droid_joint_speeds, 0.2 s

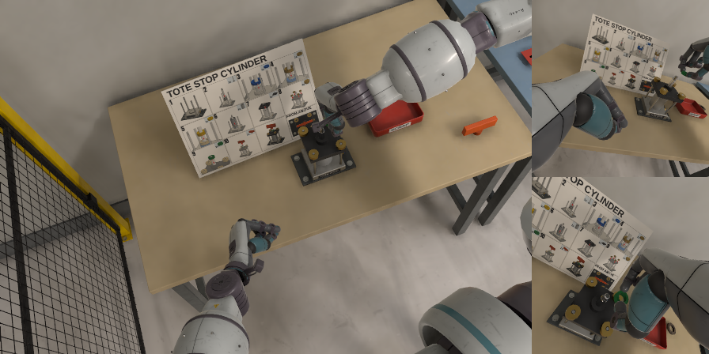R joints 126 24 -107 108 58 -81 102, 730 34 209, -1 0 -100, 98 -22 -1, 11, tips 25 35 133, 26 77 136, 9 56 79. L joints -8 99 1 120 1 6 137, 578 315 143, 3 -77 -64, -100 -3 0, 0, tips 12 -55 151, 27 -55 152, 9 -54 92. Torso joints 451. Base. Camera 121 444 1350, 44 -14 -89, -52 -85 -12

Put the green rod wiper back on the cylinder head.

[-0.10, -0.19, -0.01, -0.18, -0.03, 0.02, 0.04, 1.00, 0.000, 0.000, 0.000, 0.000, 0.000, 0.000, 0.000, 0.000, 0.000, -0.21, -0.02, 0.17, -0.02, 0.00, -0.01, -0.02, 1.00, 0.000, 0.000, 0.000, 0.000, 0.000, 0.000, 0.000, 0.000, 0.000, 0.015, 0.000, 0.000, 0.00]
